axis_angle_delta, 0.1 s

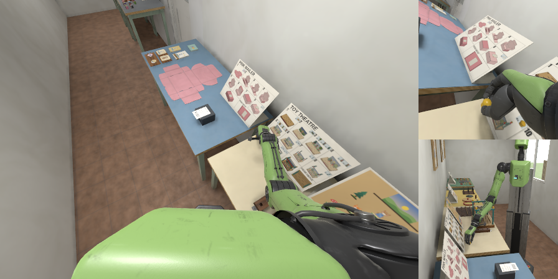R 608 -296 881, 17 -4 -98, 95 -25 18, 15, tips 15 31 124, 23 61 125, 7 62 125, -10 41 58. Base. Camera 117 2 1649, 51 2 -86, 3 -100 0

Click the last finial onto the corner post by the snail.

position: 0.0 0.0 2.0; rotation: 0.73 -0.07 0.68 0.1; gripper: 0.1; thumb: 0.1 1.7 -0.6; index: -0.1 -0.8 -0.3; middle: 0.0 -0.9 -0.4; ring: 0.0 0.0 -0.1
base: 0.0 0.0 0.0
